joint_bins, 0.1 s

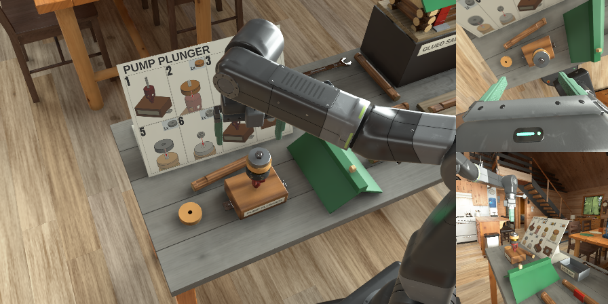R joints -27 17 70 0 93 53, 479 142 267, 0 0 -100, -44 -90 0, 110. Torso joints 355. Base. Camera 42 487 952, 50 -33 -80, -55 -83 1

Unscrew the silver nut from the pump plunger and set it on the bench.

131 129 136 129 119 132 255 128 128 128 128
